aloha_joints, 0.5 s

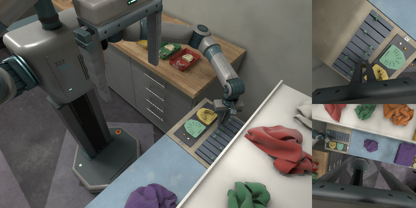R joints 130 16 -82 76 -55 115 -109, 520 -54 650, 0 0 -100, 0 -100 0, 128. L joints 70 53 -81 88 76 -80 -13, 652 398 79, 6 0 -100, -74 -67 -4, 13. Torso joints 783. Base. Camera 750 -243 914, -41 48 -77, 76 65 0
[1.227, 0.921, -1.409, 1.534, 1.329, -1.399, -0.221, 0.10, 2.265, 0.282, -1.431, 1.324, -0.952, 2.009, -1.908, 1.00, 0.783, 0.000, 0.000, 0.000]

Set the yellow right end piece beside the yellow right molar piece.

[1.164, 1.028, -1.389, 1.717, 1.340, -1.428, 0.594, 0.07, 2.263, 0.282, -1.432, 1.323, -0.954, 2.009, -1.910, 1.00, 0.783, 0.000, 0.000, 0.000]
